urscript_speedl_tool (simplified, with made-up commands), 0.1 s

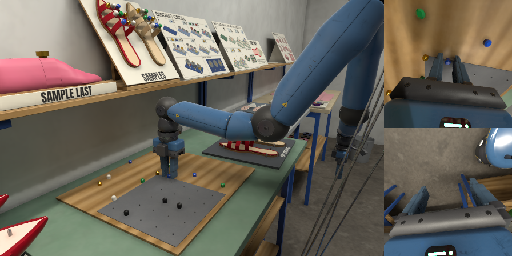R 745 597 1224, 0 100 0, -53 0 -85, 94. L -77 399 815, 0 100 0, 87 0 -50, 25. Base. Camera 1243, 0 28 96, 100 0 0

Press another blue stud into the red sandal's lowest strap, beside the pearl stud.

right: speedl(in_tool([0.000, 0.000, 0.000, 0.00, 0.00, 0.00]), a=5)
right: rq_move(0)
left: speedl(in_tool([0.000, 0.000, 0.000, 0.00, 0.00, 0.00]), a=5)
left: rq_move(255)
set_base([0.000, 0.000, 0.00])
